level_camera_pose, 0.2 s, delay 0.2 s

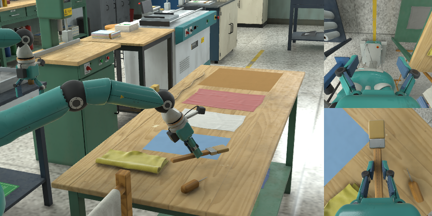R 99 666 1449, 45 86 22, 43 0 -90, 21. L -522 538 1699, 0 100 0, 93 0 -37, 96. Camera 730, -1 33 94, 100 3 0
R525667612545586522543500410021 L369634675500600500593500463096

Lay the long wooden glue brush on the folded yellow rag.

R507663619549587509518500402010
